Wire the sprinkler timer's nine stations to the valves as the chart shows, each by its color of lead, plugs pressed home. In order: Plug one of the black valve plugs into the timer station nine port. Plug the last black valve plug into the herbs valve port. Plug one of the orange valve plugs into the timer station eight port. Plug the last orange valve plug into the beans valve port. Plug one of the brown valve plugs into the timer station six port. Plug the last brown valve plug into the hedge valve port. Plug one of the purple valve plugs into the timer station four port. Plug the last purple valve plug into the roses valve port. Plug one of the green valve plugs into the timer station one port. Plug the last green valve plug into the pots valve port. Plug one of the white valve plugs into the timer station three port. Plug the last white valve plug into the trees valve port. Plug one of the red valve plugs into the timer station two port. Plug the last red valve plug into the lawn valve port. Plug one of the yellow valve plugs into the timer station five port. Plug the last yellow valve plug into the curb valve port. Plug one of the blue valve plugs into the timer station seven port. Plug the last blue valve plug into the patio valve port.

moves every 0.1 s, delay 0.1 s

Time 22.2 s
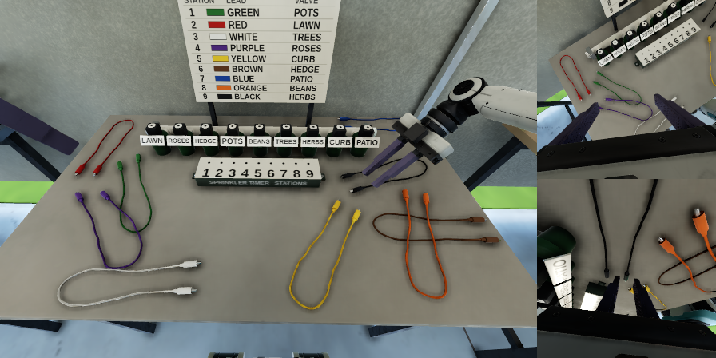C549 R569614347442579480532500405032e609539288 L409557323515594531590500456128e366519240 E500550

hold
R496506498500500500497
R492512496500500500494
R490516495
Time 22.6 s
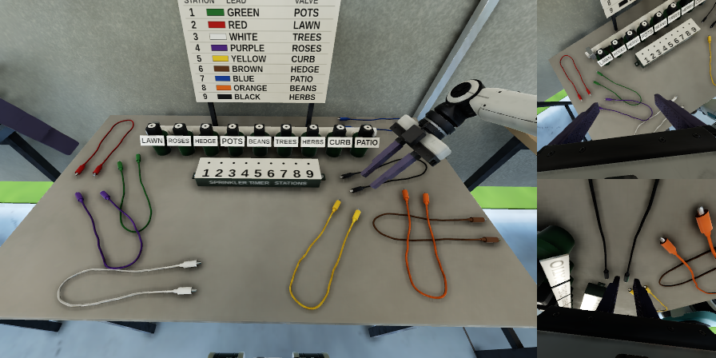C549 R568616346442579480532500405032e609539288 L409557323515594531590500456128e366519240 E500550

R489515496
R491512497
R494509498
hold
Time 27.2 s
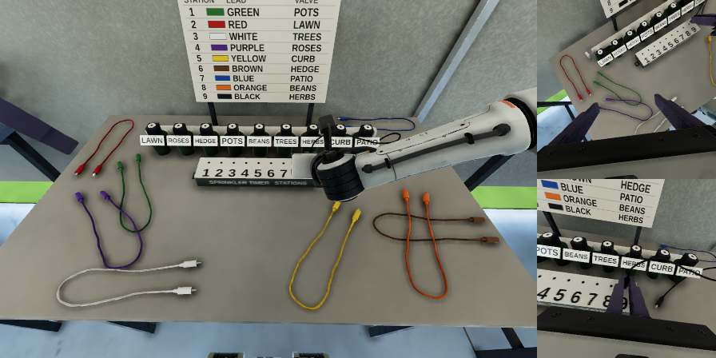C549 R530605361502560580600500498011e592525297 L409557323515594531590500456128e366519240 E500550

hold
hold
hold
hold
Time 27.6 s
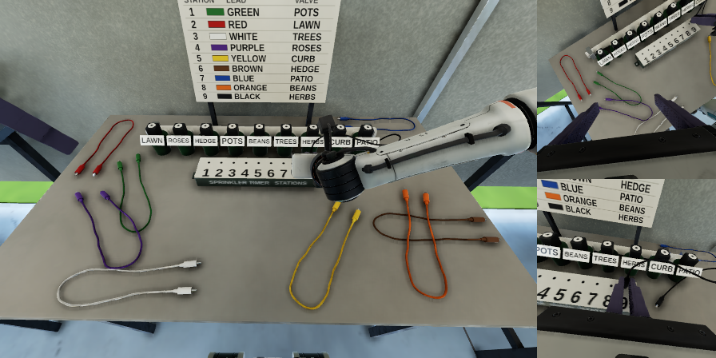C549 R530605360502560580600500498011e592525297 L409557323515594531590500456128e366519240 E500550

R499502501
R499505501
R499507501
R500508500
R500509500
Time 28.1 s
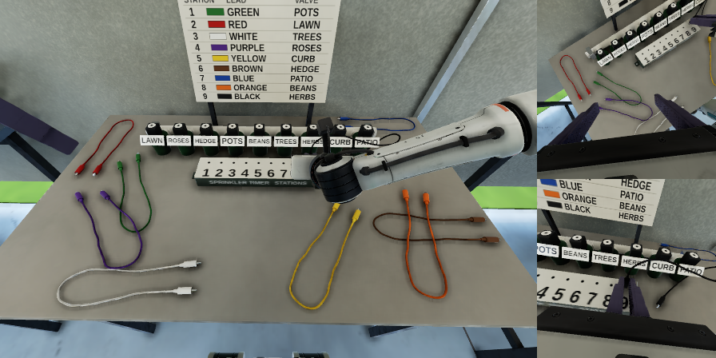C549 R529607361502560580600500498012e591526298 L409557323515594531590500456128e366519240 E500550

R500512500
R500513500
R500513500
R499510500
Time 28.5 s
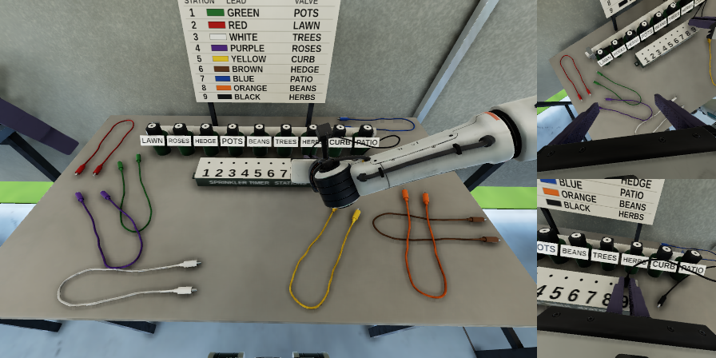C549 R530609361502558581600499498012e591529298 L409557323515594531590500456128e366519240 E500550

hold
R499507500
R499504500
R499502500e499494500
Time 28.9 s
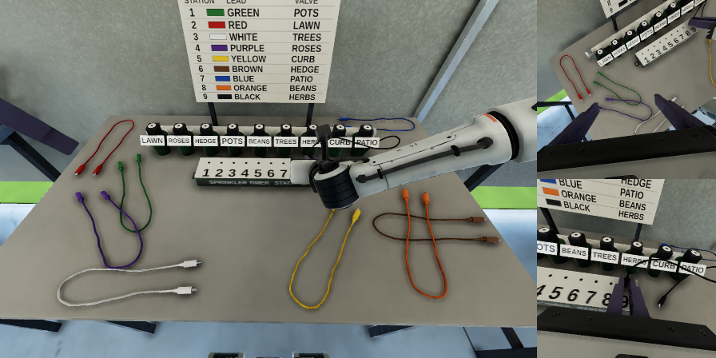C549 R530609361502558581600499498011e591529298 L409557323515594531590500456128e366519240 E500550

R500499500
hold
hold
hold
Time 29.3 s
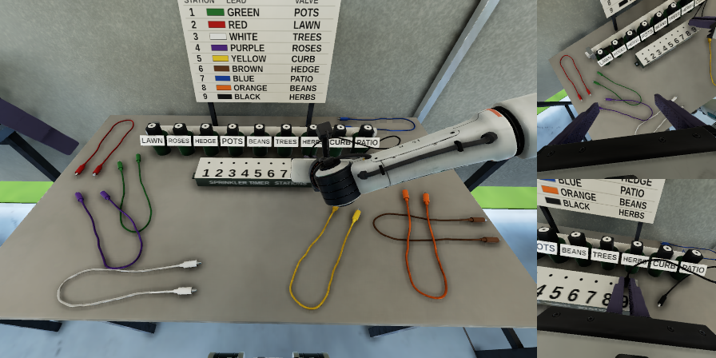C549 R530609361502560580600500498011e591527298 L409557323515594531590500456128e366519240 E500550

hold
R499499500500500500514
R499499500500500500512
hold
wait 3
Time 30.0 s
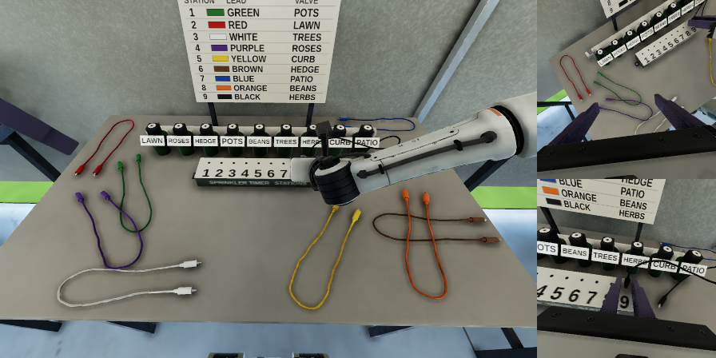C549 R529609361502560580600500498023e591527298 L409557323515594531590500456128e366519240 E500550

R501500499
R501498497
R500494495
R500488489499500500500
R500481483498499500500
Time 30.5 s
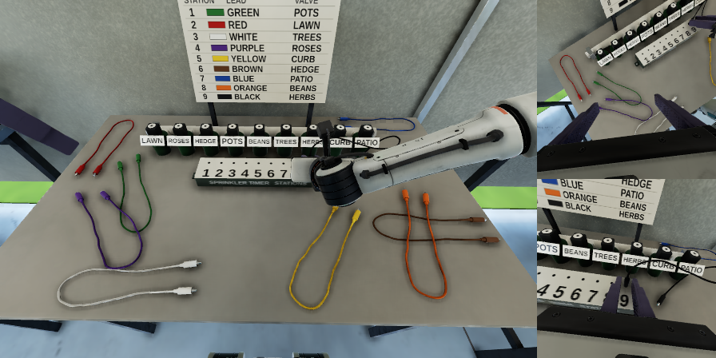C549 R529607359502560580600500498023e591526298 L409557323515594531590500456128e366519240 E500550

R500471478496497500500e513475489
R501463475494495499503e519465483
R509459474491493499500e527464473
R517460475489492499508e537466463
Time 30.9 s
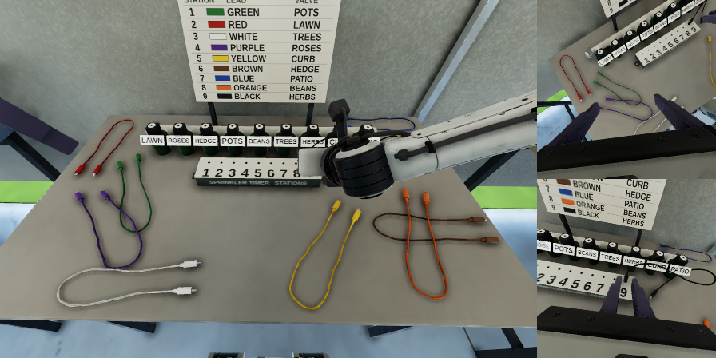C549 R530593349497565576600499504023e597516293 L409557323515594531590500456128e366519240 E500550

R529465477489491499500e544475453
R540471478489491498500
R549475479488492498500
R553476480488492498500e545517442
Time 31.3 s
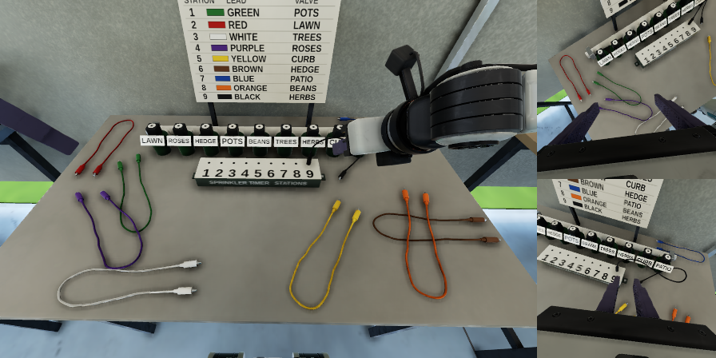C549 R542580340491575565599499516031e616506273 L409557323516594531590500456128e366519240 E500550

R555478480489491498500e537530448
R555480480489491497500e527529456
R556480480489491496500e517522464
R555480481489491496500
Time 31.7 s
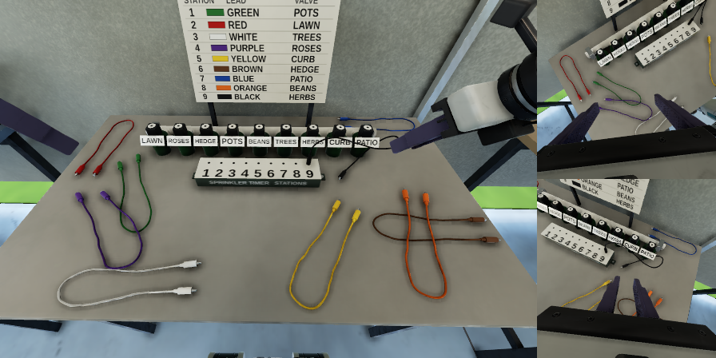C549 R565570331485585550596499529031e633516249 L409557323516594531590500456128e365519240 E500550

R550481482490492496500
R543483484491494496500
R530488488493496497500
R519493493495497497500
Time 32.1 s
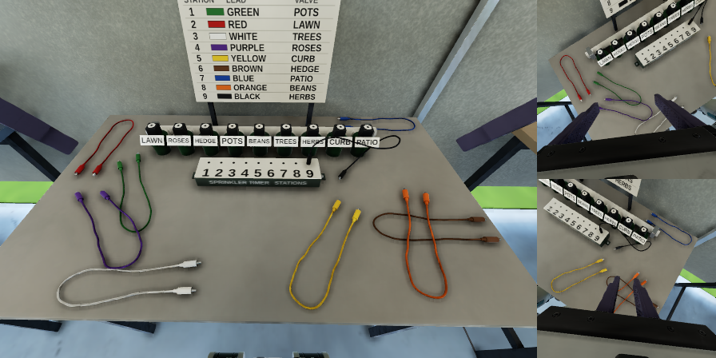C549 R587561323484592536591500541031e636522240 L409557323515594531590500456128e366519240 E500550

R510496497
hold
hold
hold
B500500504
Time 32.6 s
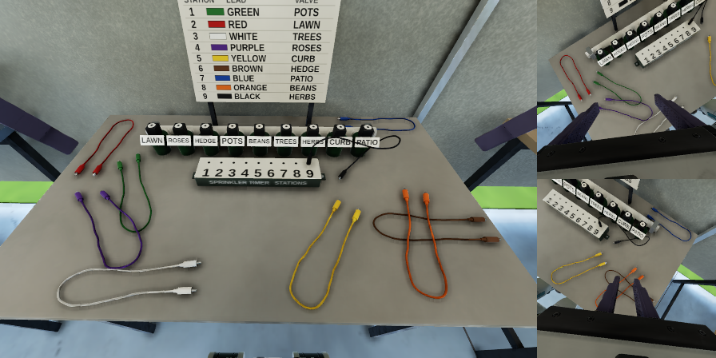C549 R592559321485594531590499543031e637522239 L409557323515594531590500456128e366519240 E500550

B500500514
B500500529
R499500501 L499500499 B500500544
B500500555
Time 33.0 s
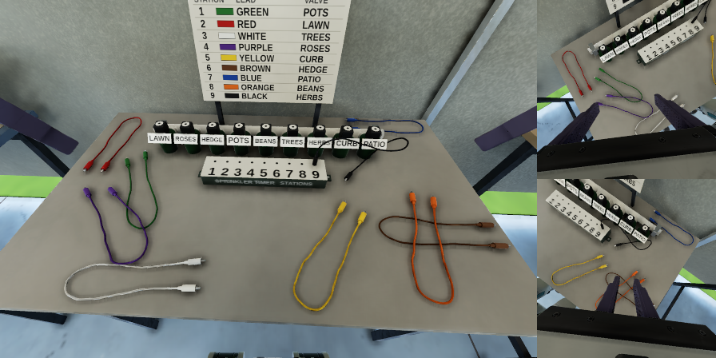C549 R592559321486594531590499543031e636522239 L409557323515594531590500456128e365519240 E500550

R499500501 L499500500 B500500563
L499500500 B500500568
B500500570
B500500567
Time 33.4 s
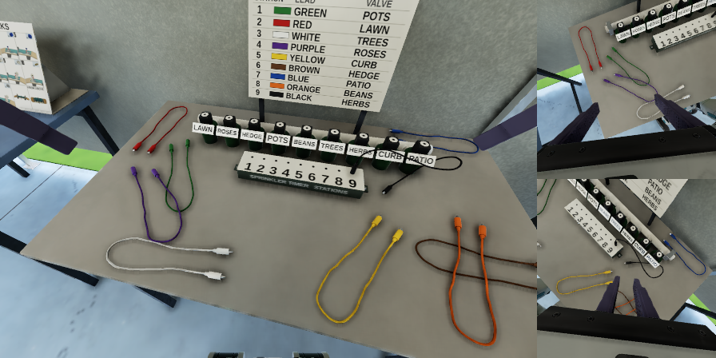C549 R592559321486594531590499543031e636522240 L409557322515594531590500456128e365519240 E500550

B500500561
B500500551
B500500539
R501500499 L501500500 B500500525
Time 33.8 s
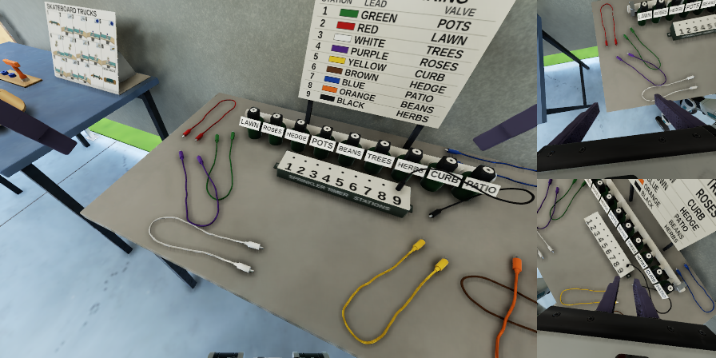C549 R592559321486594531590499543031e636522240 L409557322516594531590500456128e366519239 E500550

hold
R501500499 L502500501
R501500500 L501500501
hold
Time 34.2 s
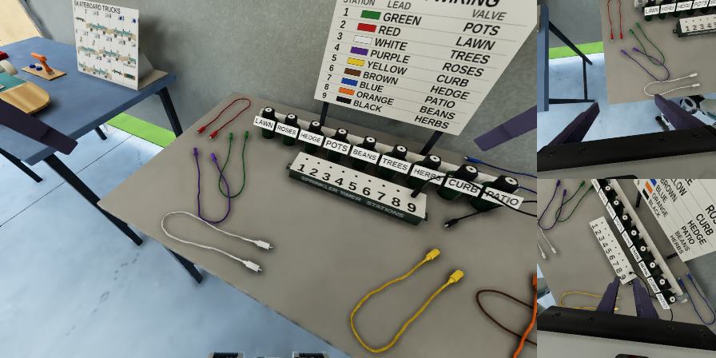C549 R592559321486594531590499543031e637522239 L409557323516594531590500456128e366519240 E500550

hold
hold
hold
R503502500498503499500
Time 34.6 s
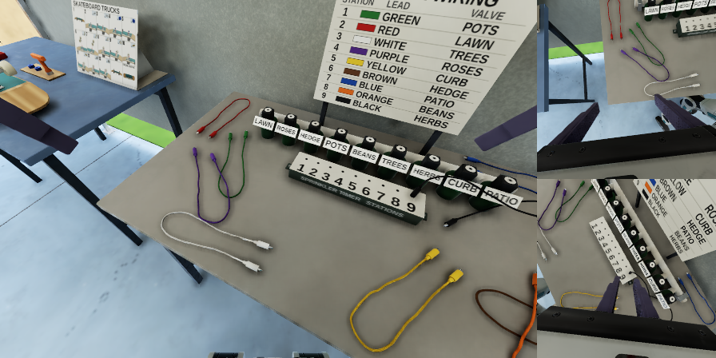C549 R592559321486594531590499543031e637522239 L409557323515594531590500456128e366519240 E500550

R508504500496507499500
R514508500493514498500
R521512500490519497500
R526514500487523497500
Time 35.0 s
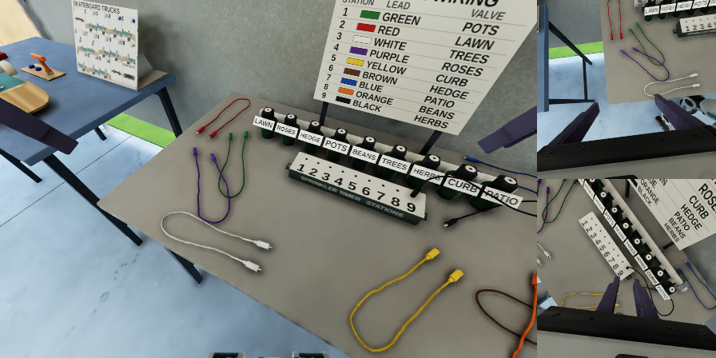C549 R596562321492597525596500529031e636521241 L409557323515594531590500456128e366519240 E500550

R529516499485526498500
R530518498485527499500
R530518499485527500500e493491516
R529518500485527502500e492491518
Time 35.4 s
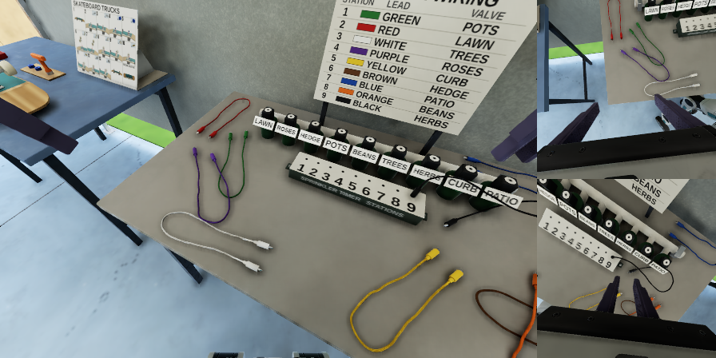C549 R609569321500600504599501489031e634517248 L409557323515594531590500456128e366519240 E500550

R526518501486527504500
R520523500486527505500
R514527500487526506500
R509531501488526508500
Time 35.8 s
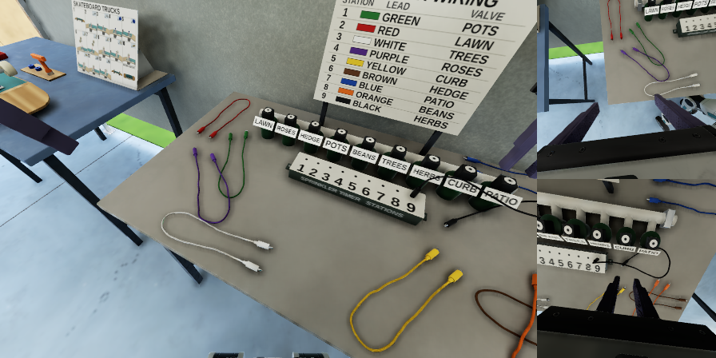C549 R619577321492599485589500454031e630516256 L409557323515594531590500456128e366519240 E500550

R506534501489527509500
R504535501490526510500
R503535501492525511500
R501535500494521509500
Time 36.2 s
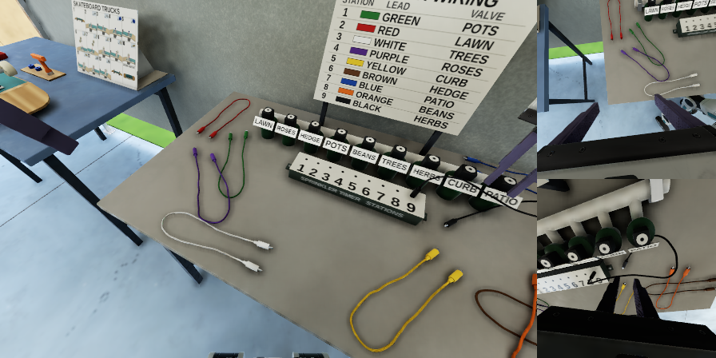C549 R622593322466591475560500420031e627522265 L409557323515594531590500456128e366519240 E500550

R499535499496515506500
R496533499498508503500
R494529498500503502500
R496520498
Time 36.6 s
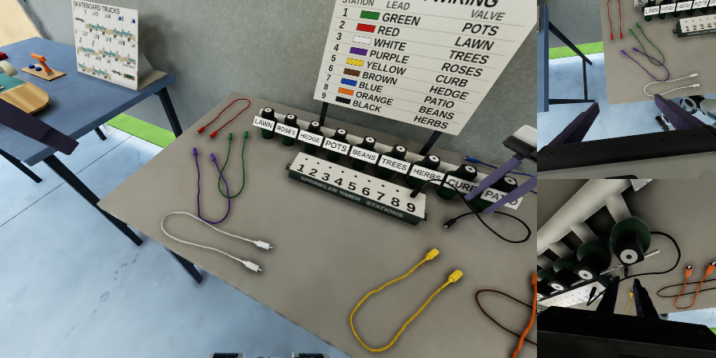C549 R621608321454586477543499410031e627531268 L409557323515594531590500456128e366519240 E500550

R498512498e503508496
R498505500
R500502500
hold
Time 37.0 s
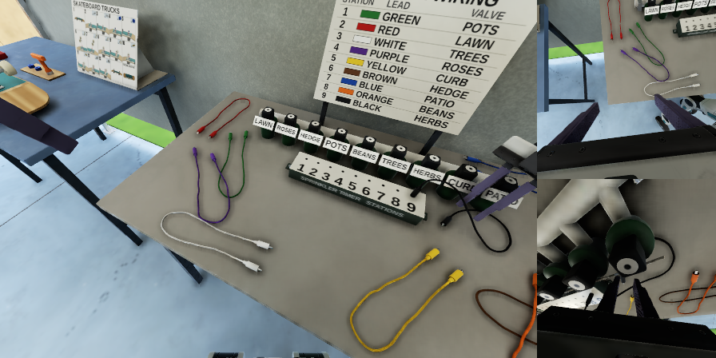C549 R620613321454586478543500410031e627534267 L409557323515594531590500456128e366519240 E500550

hold
hold
hold
hold
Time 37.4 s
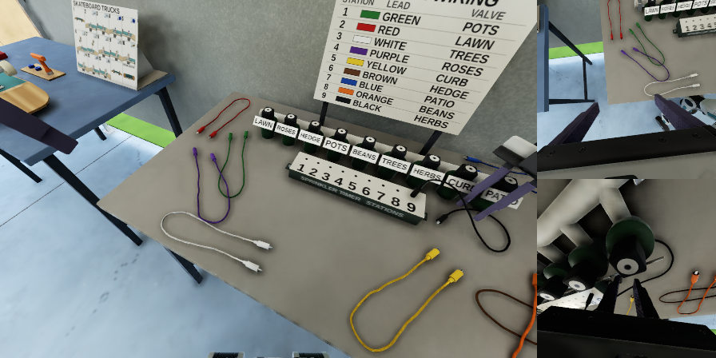C549 R620613321454586478543500410031e627534267 L409557323515594531590500456128e366519240 E500550

hold
hold
hold
hold
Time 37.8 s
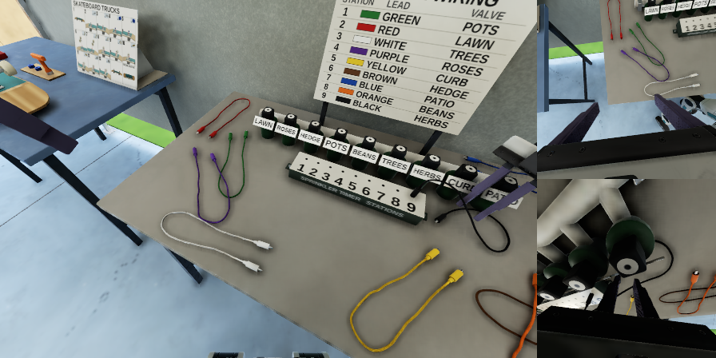C549 R620613321454586478543500410031e627534267 L409557323515594531590500456128e366519240 E500550

hold
hold
hold
hold
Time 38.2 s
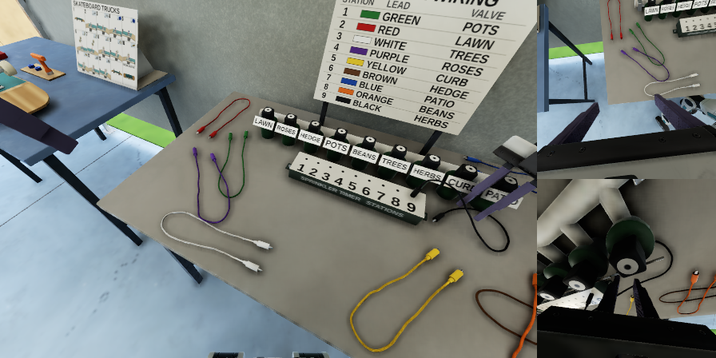C549 R620613321454586478543500410031e627534267 L409557323515594531590500456128e366519240 E500550

hold
hold
hold
R497499502
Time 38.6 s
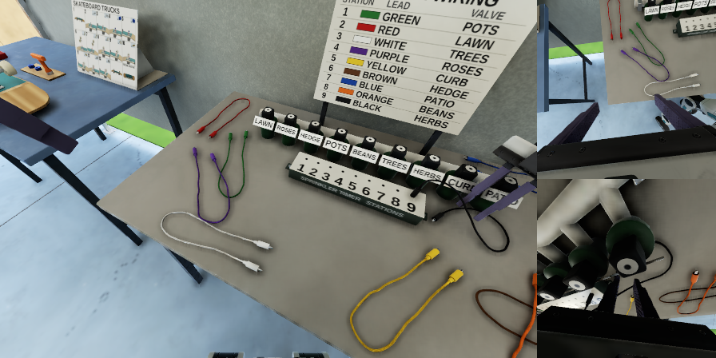C549 R620613321454586478543500410031e627534267 L409557323515594531590500456128e366519240 E500550

R495498503
R493498505
R492499506
R492500505
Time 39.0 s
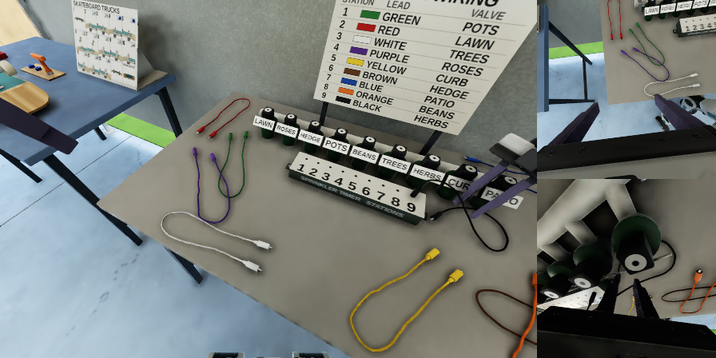C549 R618612322454586478543500410031e627534268 L409557323515594531590500456128e366519240 E500550

R494501504
hold
hold
R500500500
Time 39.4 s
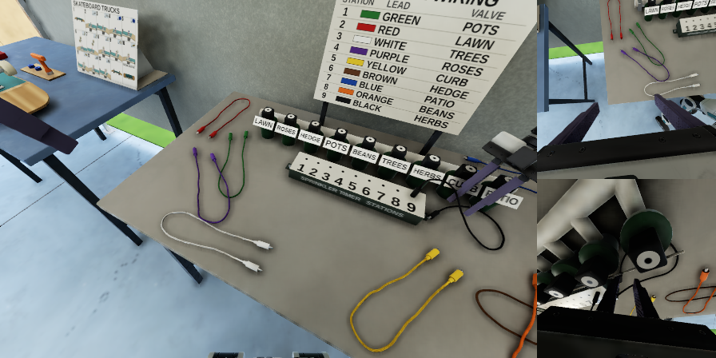C549 R616612324454586478543500410031e626534269 L409557323515594531590500456128e366519240 E500550

hold
R499500500
R497499501500498498500
R495499503501497496500
R493499504503497495500
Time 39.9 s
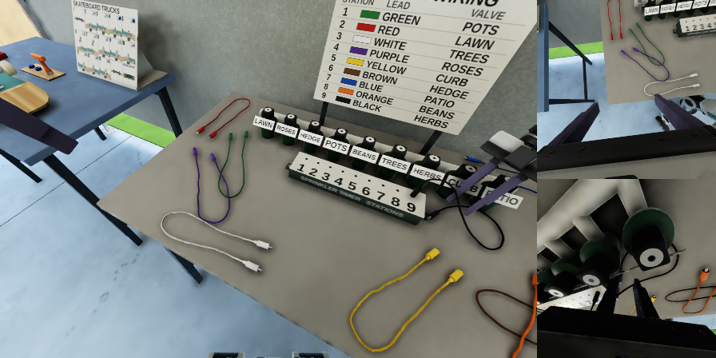C549 R615612324455586478544500410031e626534269 L409557323515594531590500456128e366519240 E500550

R492499504503496494500
R493500504503496495500
R494501504502497496500
R497501503
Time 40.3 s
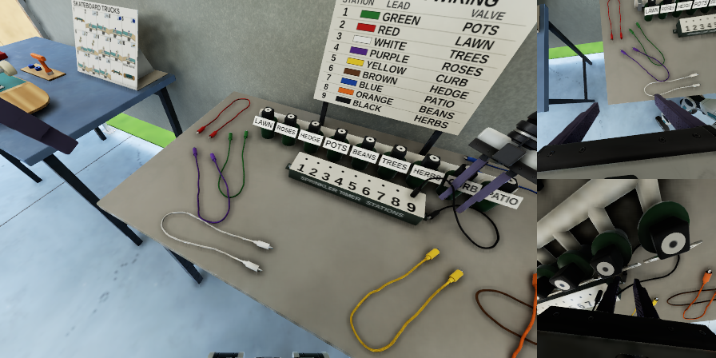C549 R612612326464591479549500413031e627531268 L409557323515594531590500456128e366519240 E500550

hold
hold
hold
R497507498500499500496
R494515497500498500492
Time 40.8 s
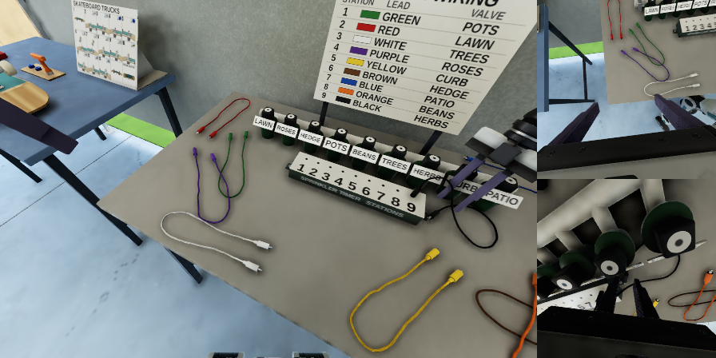C549 R611612326465591479550499413031e627531268 L409557323515594531590500456128e366519240 E500550

R493518498500498500500
R492517498501498500500
R494514498
R497510497500500500500
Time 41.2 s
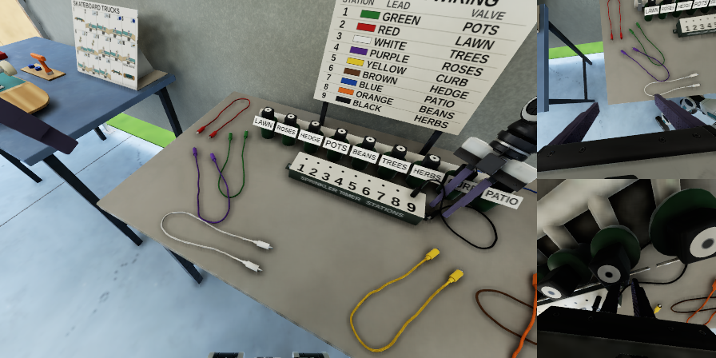C549 R608618325466591478552499415023e626534268 L409557323515594531590500456128e366519240 E500550

R498505499500500500503
R499502500
hold
R499502500500500500490
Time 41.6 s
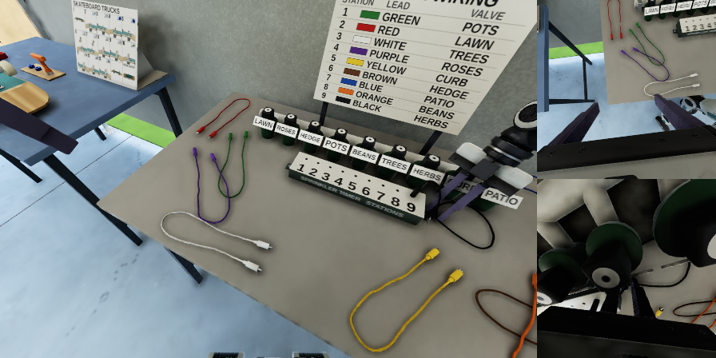C549 R607622325466592479553500415023e627534268 L409557323515594531590500456128e366519240 E500550

R499502500500500500490
R499502500500500500490
R499502500500500501490
R499502500500500501484
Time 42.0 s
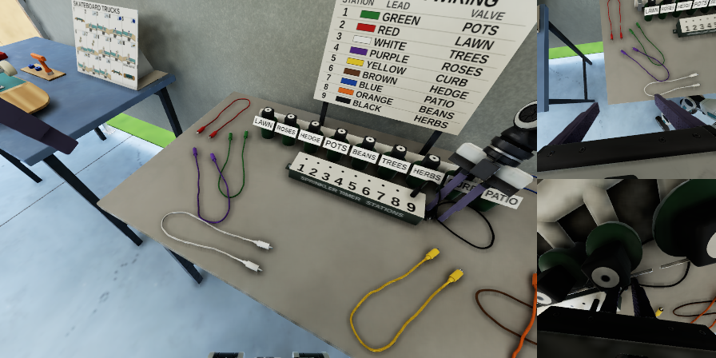C549 R607622325466592479553500415024e627534268 L409557323515594531590500456128e366519240 E500550

hold
hold
hold
hold
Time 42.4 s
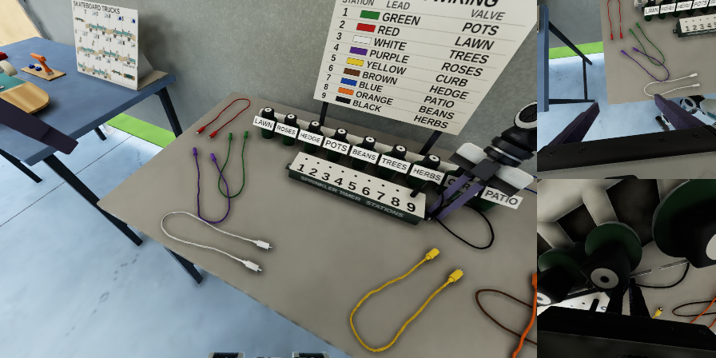C549 R607622325466591478553500415012e627535269 L409557323515594531590500456128e366519240 E500550

hold
R500498502
R501494502500500499500
R503485503502497497500e501489497
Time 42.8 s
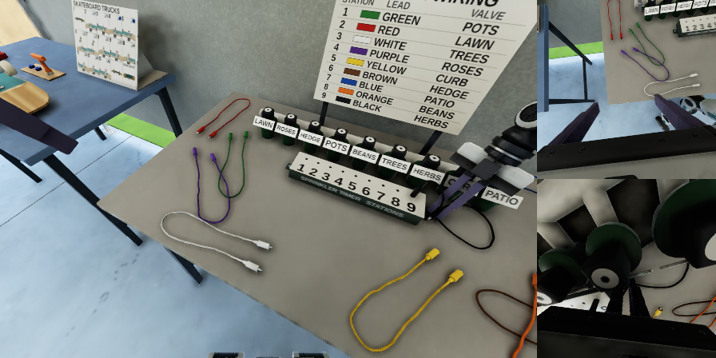C549 R607621325466591478553500415012e627534268 L409557323515594531590500456128e366519240 E500550

R505478502505494494500e505484490
R504474501508490489500e508483484
R503472500511485486500e510483478
R502470500514483484500
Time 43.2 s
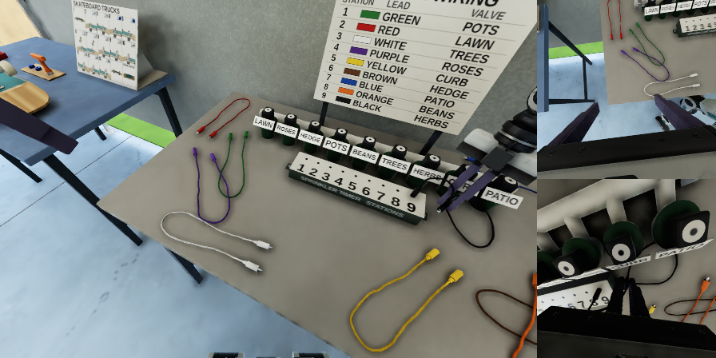C549 R609611325480597485563500422012e629529264 L409557323515594531590500456128e366519240 E500550

R501470501516482484500
R501471502517482485500
R501471501518482486500
R501470501519481488500
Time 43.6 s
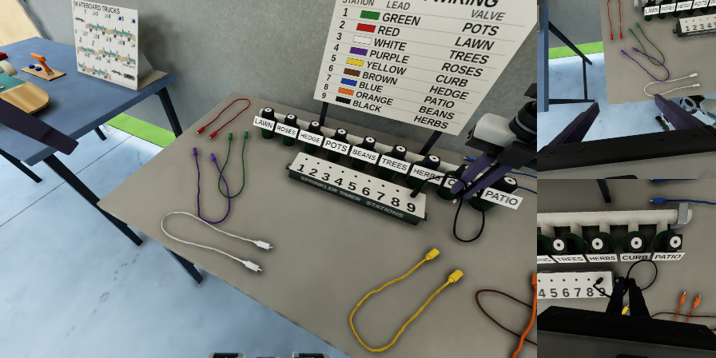C549 R610598326506599508582500442012e634525252 L409557323515594531590500456128e366519240 E500550

R501470503520481489500
R501470503520482491500
R501470502521482492500
R501470502522482494500
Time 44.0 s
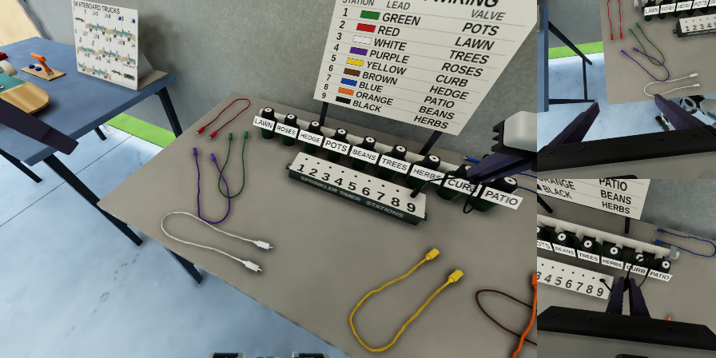C549 R610585327514590542595500468012e638531236 L409557323515594531590500456128e366519240 E500550

R500470504523482496500e497536455
R500473509523481497500
R500478514523481498500
R499487519523482500500
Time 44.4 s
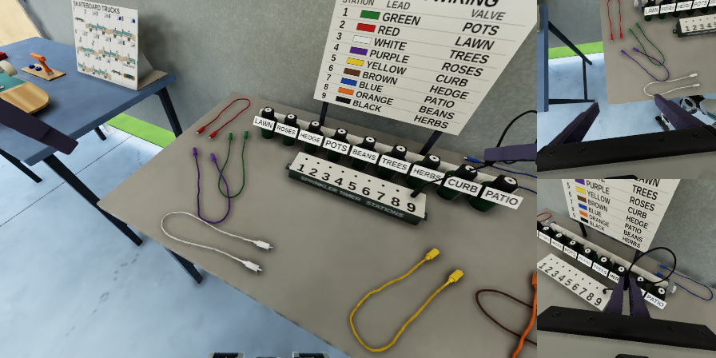C549 R610573329502569572600500496012e637546216 L409557323515594531590500456128e366519240 E500550

R498495523523483502500
R499508523519486502500e494513487
R499522521515489502500e498504497
R499533517509494502500e504488504
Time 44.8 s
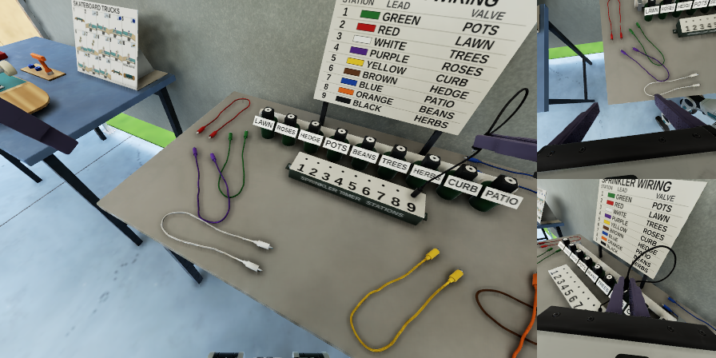C549 R609573339482544588598499520012e634554207 L409556323515594531590500456128e366519240 E500550

R499538513503498501500e508477512
R497533512e509477519
R496524514e508481523
R496514515e505489523
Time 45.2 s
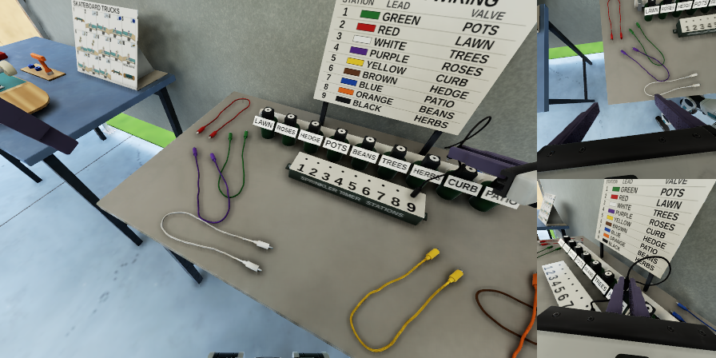C549 R608587345478538590597499524012e636547211 L409556323515594531590500456128e366519240 E500550

R497505514e503493519
R499501510500500500500e502494513
R499501506e501496509
R500501503
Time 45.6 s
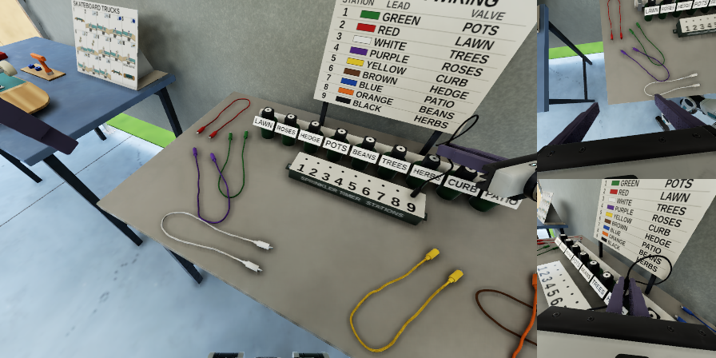C549 R607589350478539590597499524012e638543220 L409557323515594531590500456128e366519240 E500550

hold
hold
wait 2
R500502500
R499505501
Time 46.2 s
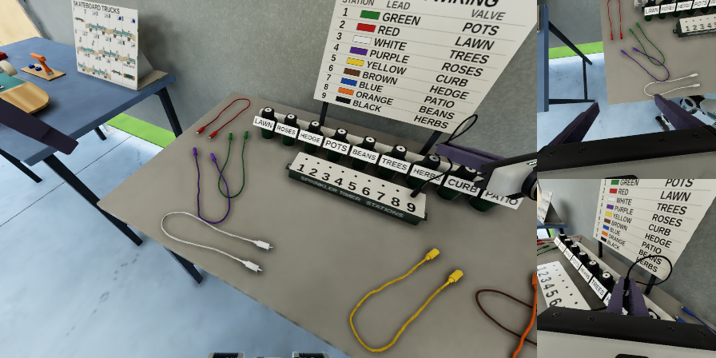C549 R607590351478539589597499524012e638542221 L409557323515594531590500456128e366519240 E500550

R499506502
R499507501
R500509500
R500512500
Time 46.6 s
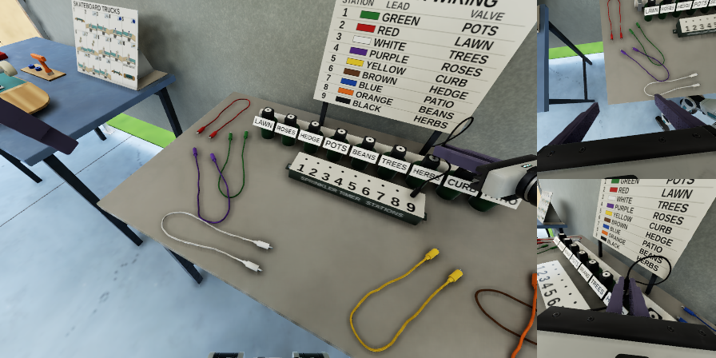C549 R606591352478537590597499524012e638543222 L409557323515594531590500456128e366519240 E500550

R500514500
R500517499
hold
hold
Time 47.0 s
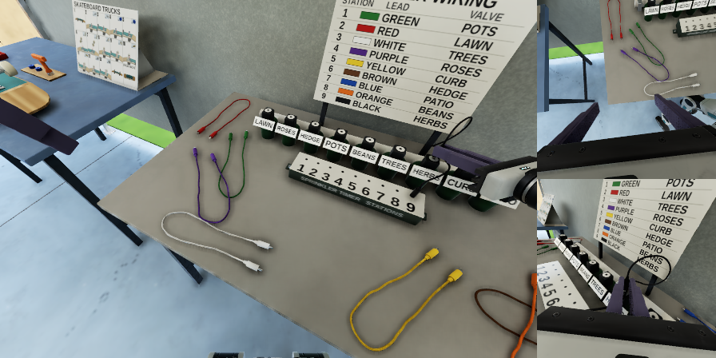C549 R607591352477535591597498525012e638543223 L409557323515594531590500456128e366519240 E500550

R500515499
R500512499e502491506
R500509499
R500507499
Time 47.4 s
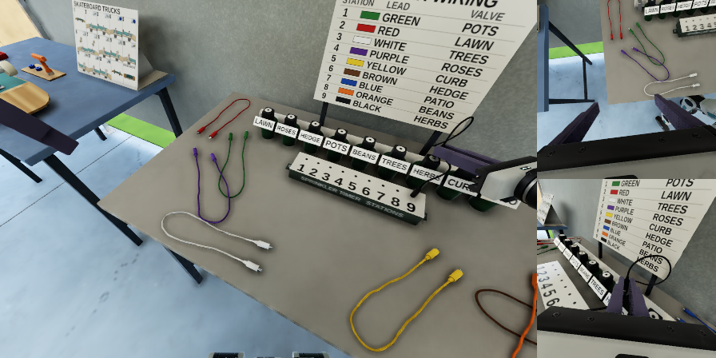C549 R607591352478536591597498524012e638542223 L409557323515594531590500456128e366519240 E500550

R499506499
hold
hold
R499503500
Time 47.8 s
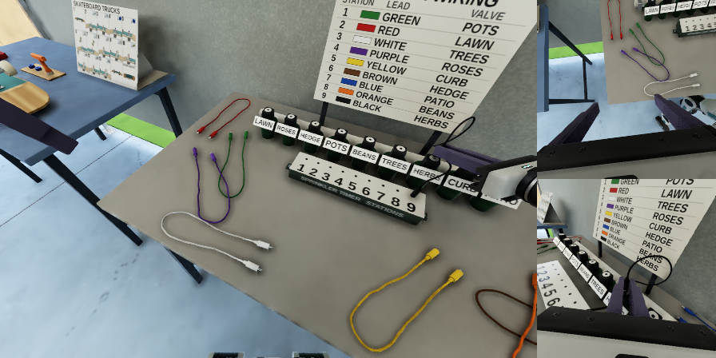C549 R607591352478537590597499524012e638540223 L409557323515594531590500456128e366519240 E500550

R499499500
R500498499
R501497498
hold
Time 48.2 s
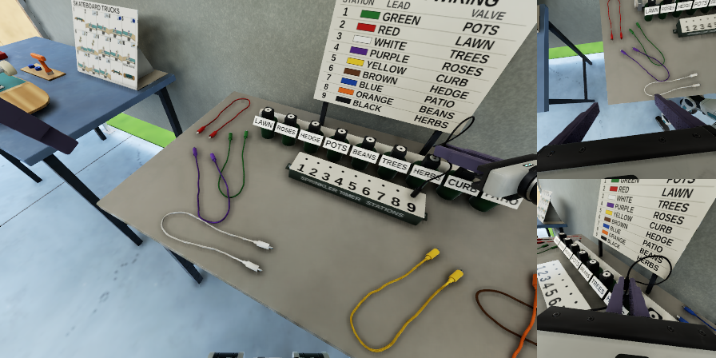C549 R606591351478539589597499524012e639539223 L409557323515594531590500456128e366519240 E500550

R501498499
hold
R500500500
hold
